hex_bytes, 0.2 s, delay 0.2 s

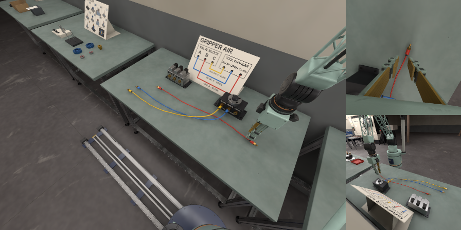R 427 669 351, -1 100 2, -56 1 -83, 34. Base. Camera 730, 0 82 58, 100 0 0

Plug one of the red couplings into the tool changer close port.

84F81180F80C7F8894CE9800800800
